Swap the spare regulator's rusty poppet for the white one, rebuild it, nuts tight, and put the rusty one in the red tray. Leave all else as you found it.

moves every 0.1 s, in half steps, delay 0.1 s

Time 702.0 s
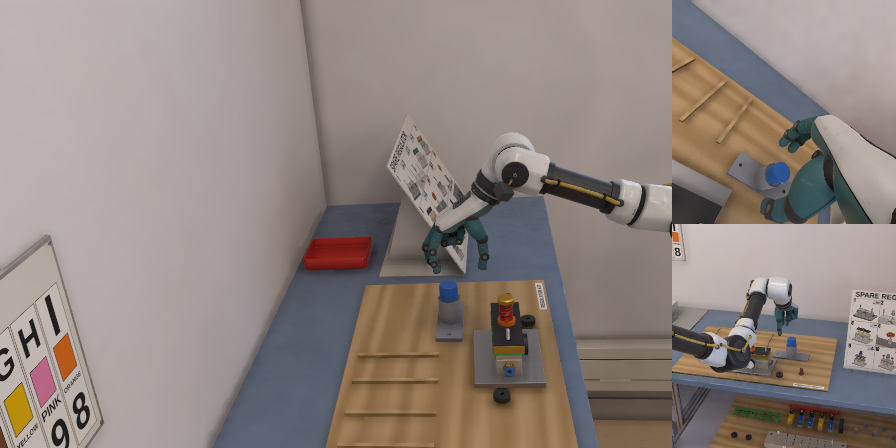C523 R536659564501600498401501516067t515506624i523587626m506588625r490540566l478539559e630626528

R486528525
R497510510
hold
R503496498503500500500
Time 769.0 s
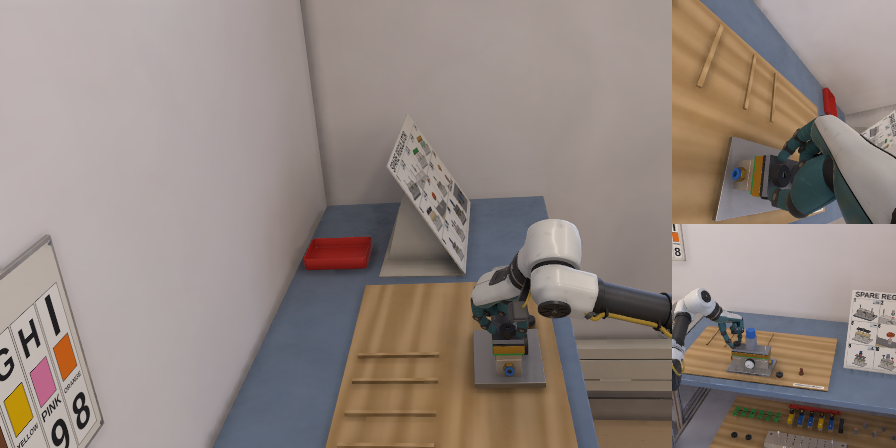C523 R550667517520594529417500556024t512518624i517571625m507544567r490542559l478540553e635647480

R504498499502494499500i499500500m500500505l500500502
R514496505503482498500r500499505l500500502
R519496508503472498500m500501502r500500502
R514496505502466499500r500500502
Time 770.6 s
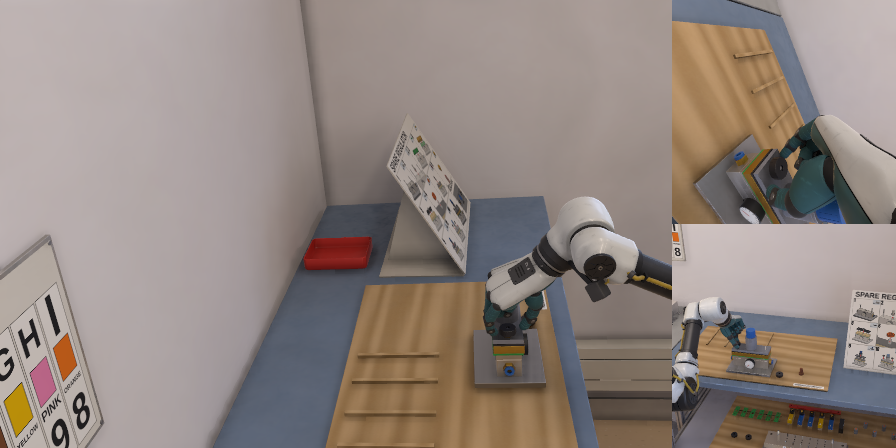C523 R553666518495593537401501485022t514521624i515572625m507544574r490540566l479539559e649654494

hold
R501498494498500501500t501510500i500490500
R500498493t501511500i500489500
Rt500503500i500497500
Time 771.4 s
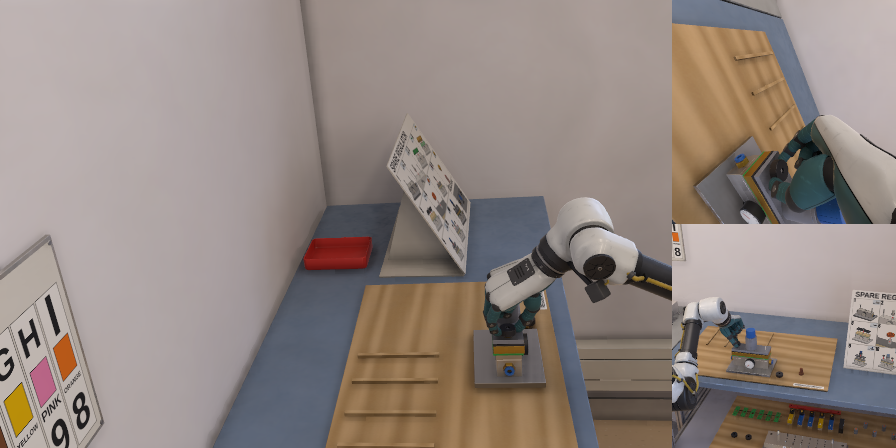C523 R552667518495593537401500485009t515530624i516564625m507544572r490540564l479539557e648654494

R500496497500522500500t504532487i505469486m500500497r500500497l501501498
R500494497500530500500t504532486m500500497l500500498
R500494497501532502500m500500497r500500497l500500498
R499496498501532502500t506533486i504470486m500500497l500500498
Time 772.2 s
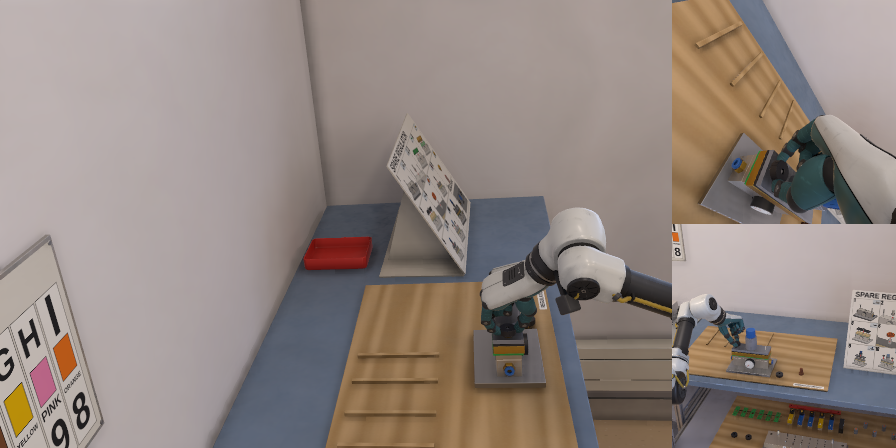C523 R552667517509593536403500523009t510529624i518562624m507544565r490541558l478541552e643652484

R501494502502532499500
R501494502502532499500t513534485i503472487m500501499r500501499l500501499
R501494502502532499500
R501494502500532500500
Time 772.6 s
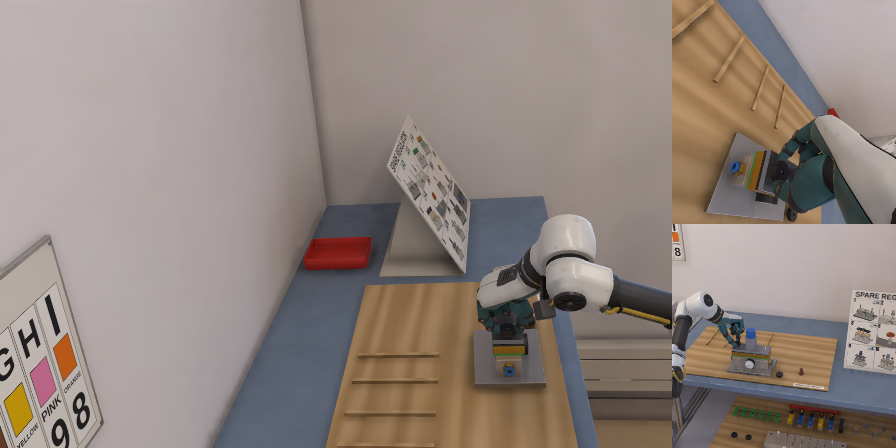C523 R551667518517593533411500546010t510529624i517562624m507545563r490542556l478542551e639649481

R501494502500530500500t515534485r500501499
R501494502502520499500
R503494500
Rt516535484i503474488
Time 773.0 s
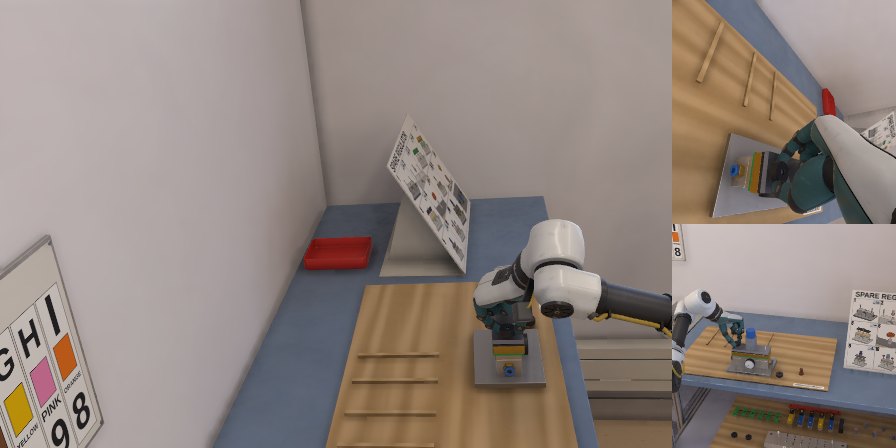C523 R551667518520593531416500555010t510528624i517562624m507545563r490543556l478542550e636648480

hold
Rt513528490i502480492
R504494499500494500500t504510498i500493498
R503490498500484500500t499499500i498501500
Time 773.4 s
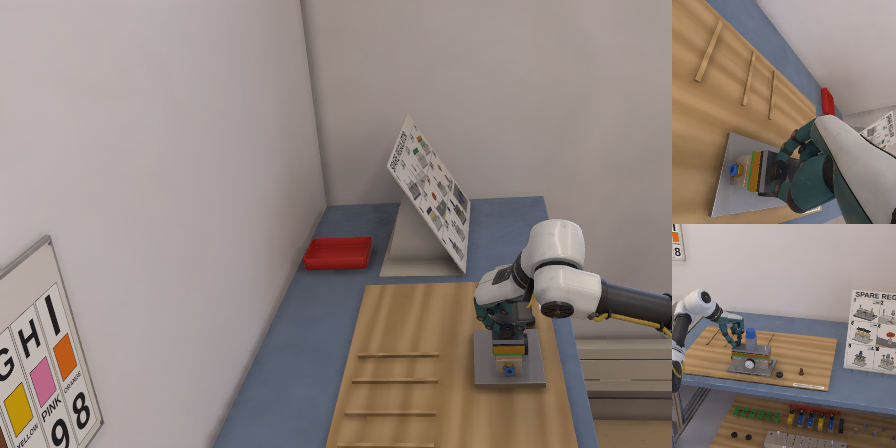C523 R551666518520593531415500553011t511528624i520562624m507545563r490543556l478542550e637648480

R504468499499478498500t499497500i499503500
R504438502500476500500t499495499i499504500
R506408501500472500500t502490500i498510501m500499505r500498504l501498504
R509400506497468500500t503493500i497507501m500499506r500499504l500499503
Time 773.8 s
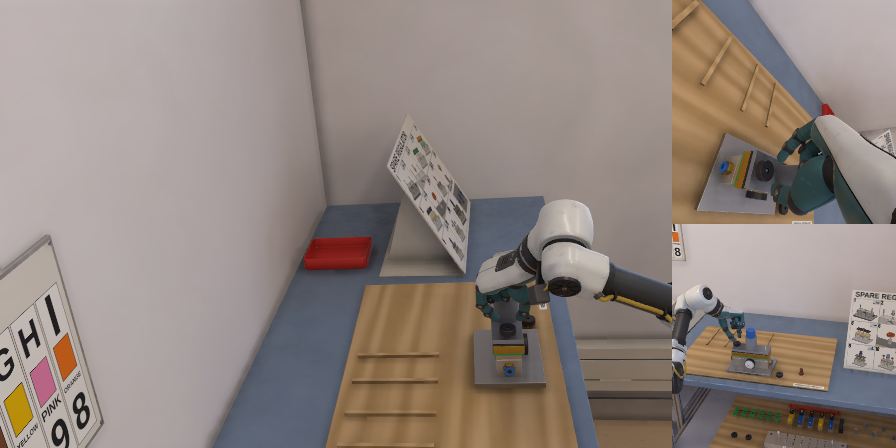C523 R552656519514593534408500538019t511523624i518568625m507545564r490542557l478541551e636648482

R518418524490470503500t504497500m500500506r500498507l501498506
R528446547481476504500i499501500m499500506l500499503
R535472564475482504500m499500505r500500504
R537488570474486505500t501501501m500499504r500500502l500500502
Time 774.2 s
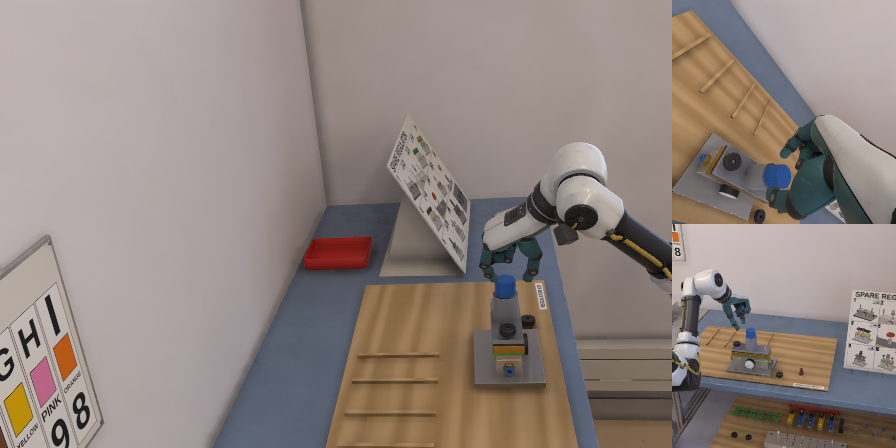C523 R556644526506596526402501521024t514519624i516573625m506544572r490540564l478539556e637646501

R537498570474490505500m500500502r500500502
R534504569476492505500
R530508570478494504500r500500501l500500502
R530518577481496504500
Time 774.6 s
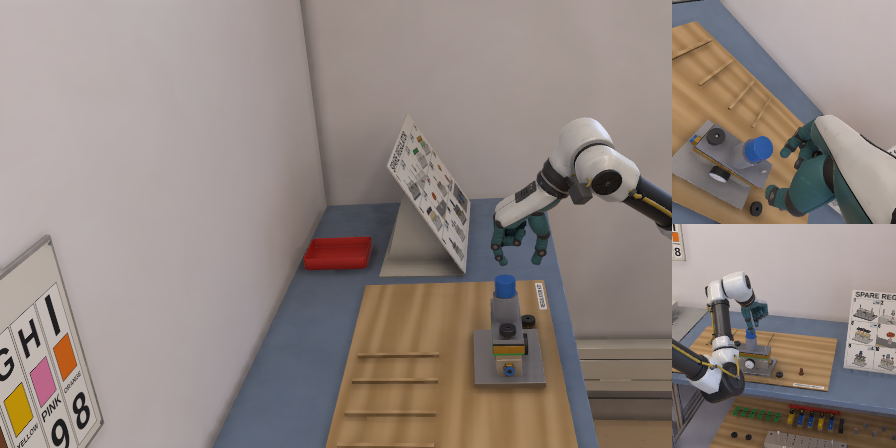C523 R563646541502599511401500514023t515520625i516573625m506544574r490540565l478539558e655637535

R531528584482500503500i499500500l501500501
R527546580486502501500
R520568567488502501500
R514590545
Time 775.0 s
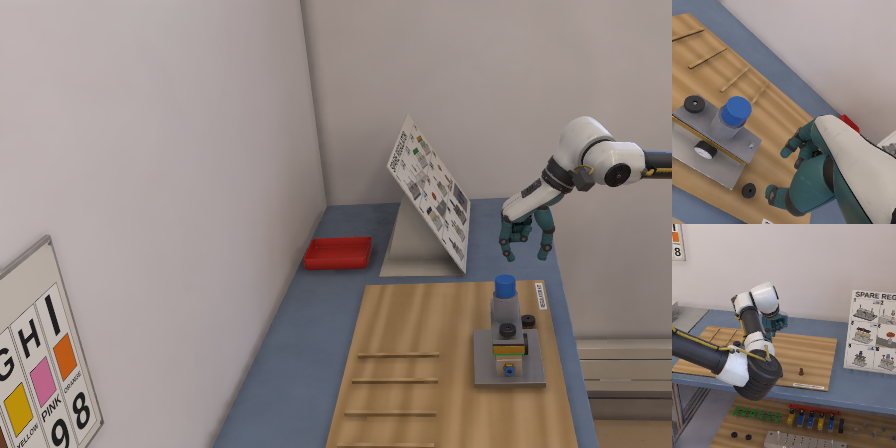C523 R568655556501600501401501514023t515520625i515573625m506544574r490540566l479540559e672617556

R508602521497500502500
R506598505
R503578500
R502548499
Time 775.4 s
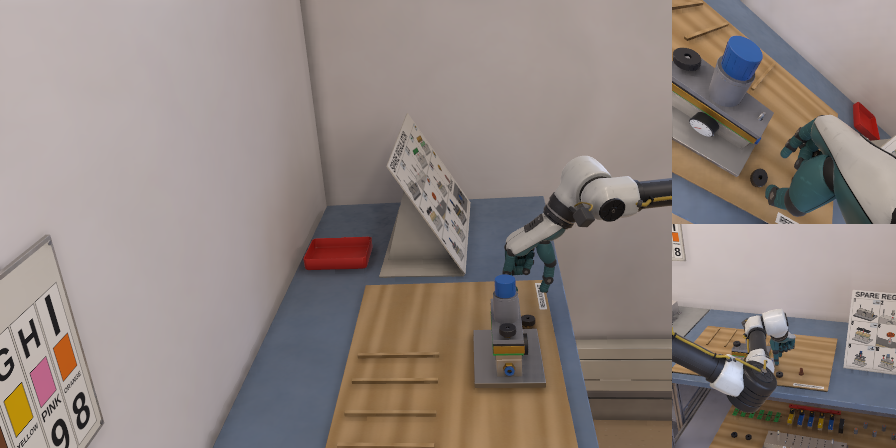C523 R570674559500600499401501513023t515520625i515573625m506544574r490540566l479540559e674628549

R500520497
hold
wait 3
R500496500
hold
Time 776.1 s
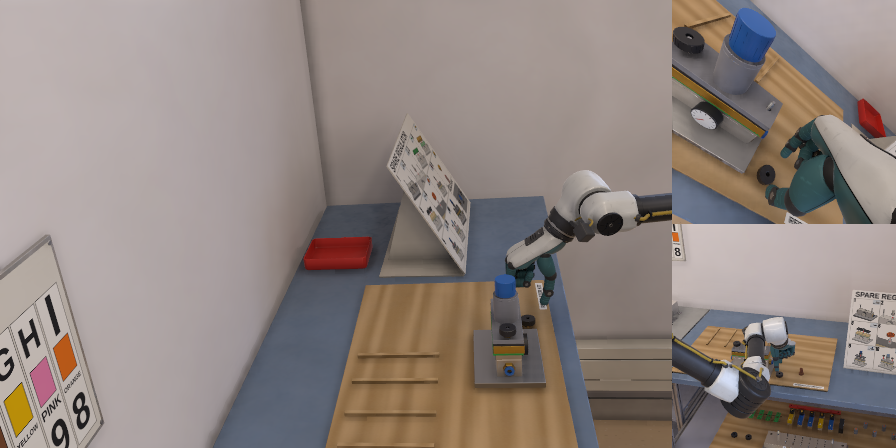C523 R570677559500600499401500514023t515520625i515573625m506544574r490540566l479540559e674630547

hold
R499500498t500501500i500498500
R497518500
R494538499501502502500
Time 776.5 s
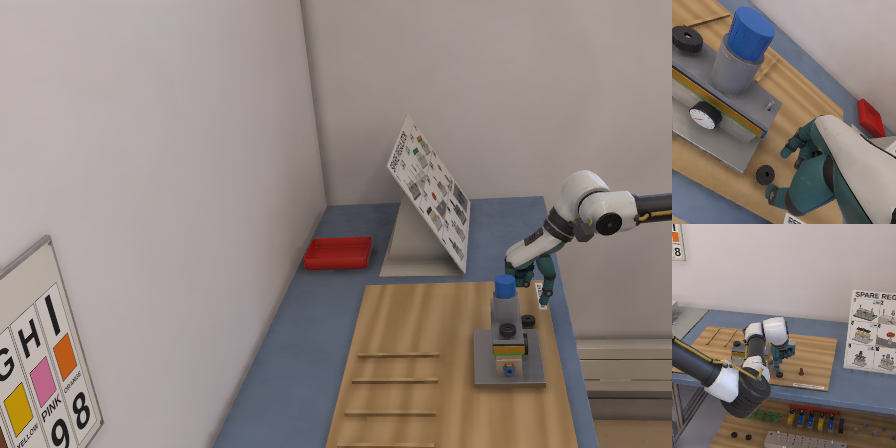C523 R569679560500600499401500514022t515521625i515572626m506544574r490540566l479540559e673631546

R496546498
R498540497t500506500i500494500
R499526498
R500512500t500506500i500494500
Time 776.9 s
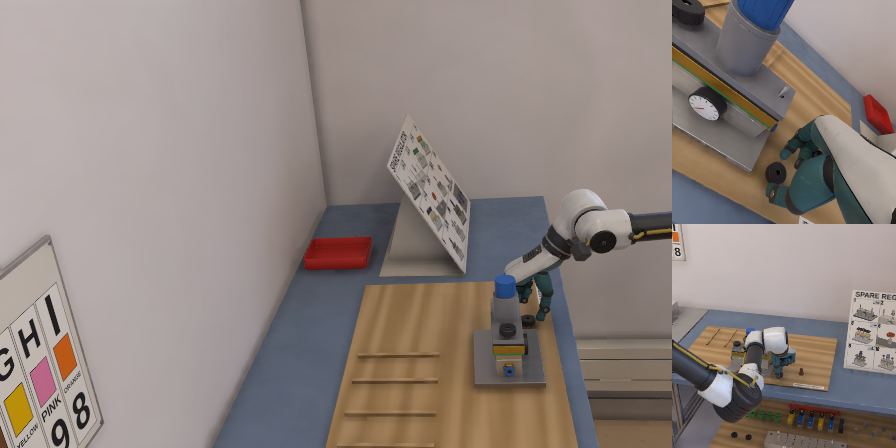C523 R568687559500600500401500514016t515525625i515568626m506544574r490540566l479540559e671637541

Rt500506500i500494500
Rt500505499i500495499
Rt501511497i502489497m500500498r500500498l500500498
Rt501517494i502484494m500500497r500500497
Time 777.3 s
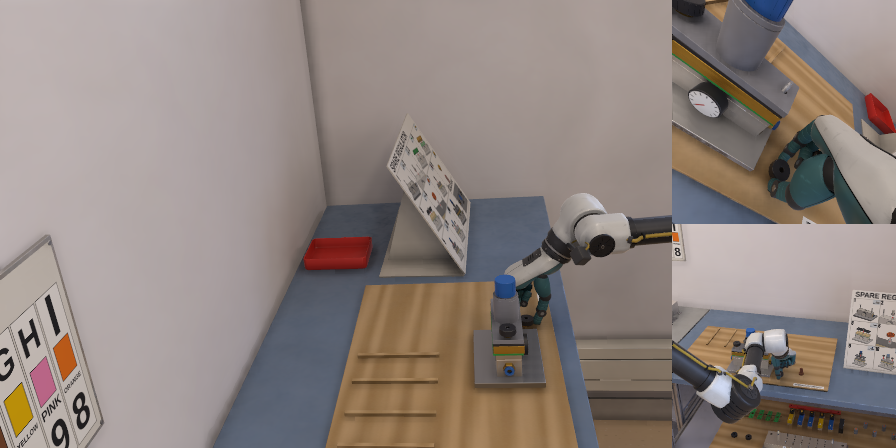C523 R568688560499600500401500514011t515529625i515565626m506544573r490540565l479540559e671637541

R500492497t501517494i502484494m500500497l500500497
R500470497t501518495i502483495m500500497r500500497
R500444497m500500497r500500497l501501498
R502420499i503483495m500500497l501501498
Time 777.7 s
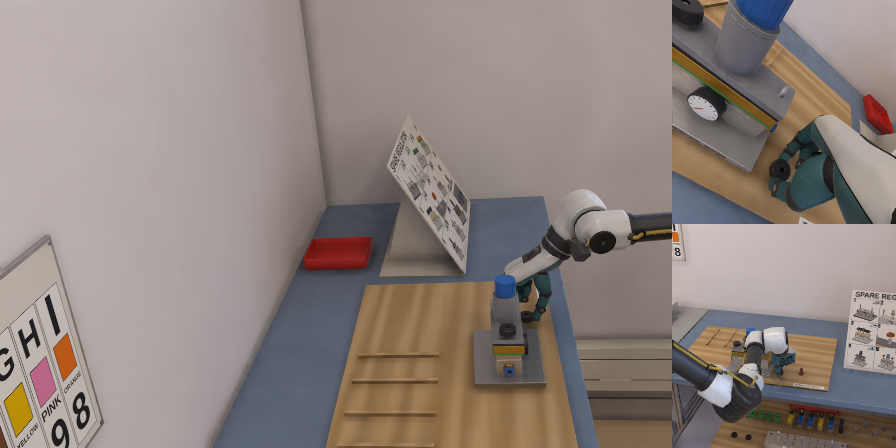C523 R568683560499600500401499514010t515530624i515564625m506544569r490540561l479540556e672634543

R500406497t502517495m500500497r500500497l500501498
R492398489
R481406474m500500497r500501497l500500498
R460436453
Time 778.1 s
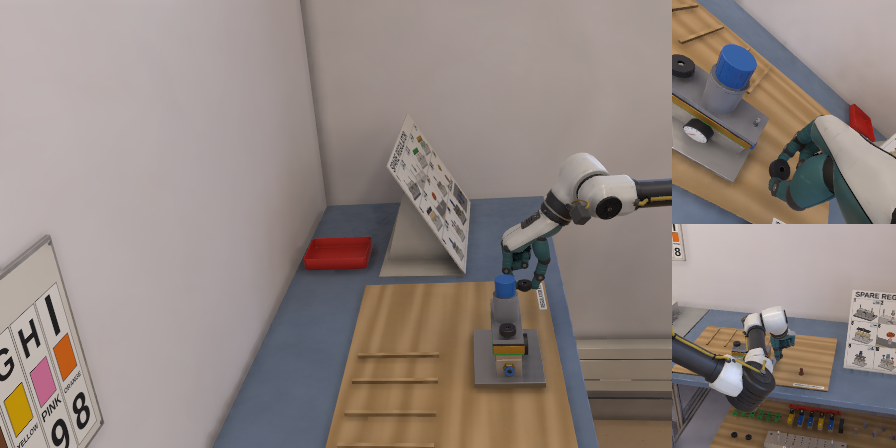C523 R566664558499600500401499514010t515530624i516564626m506544566r491541558l479541553e671625551

R443472438m500500497l500501498
R444496439499498498500m500501498r499501499
R460502453
R482502476
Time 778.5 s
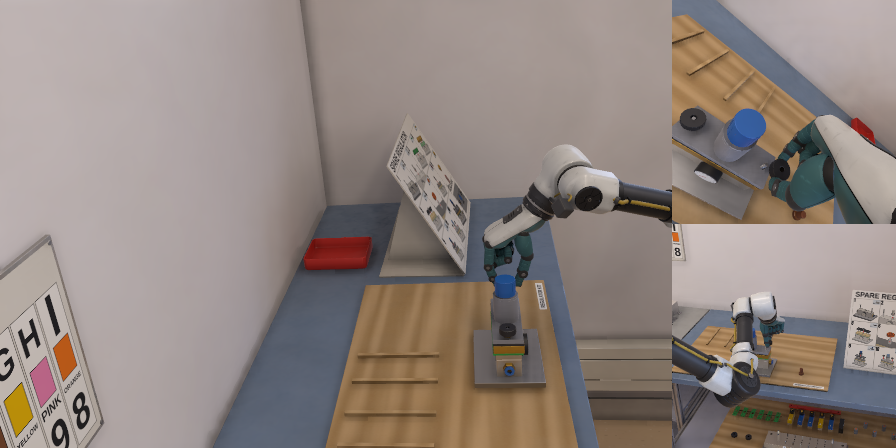C523 R556661547500600499401500514010t515530624i516564626m506545563r490542557l478542552e656637536

Rr500501499l500500499
hold
hold
hold
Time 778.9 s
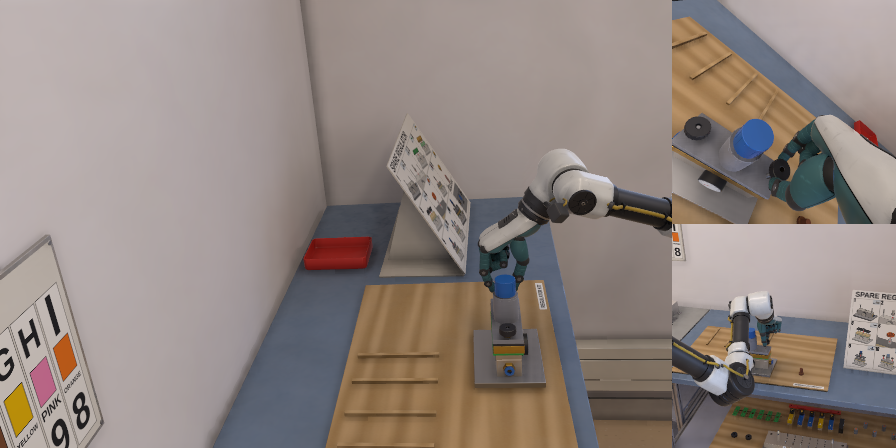C523 R556662546500600499401500514010t515530624i516564626m506545563r490543556l478542551e655638535

R502498496
R504500495
R505504496
R503508498
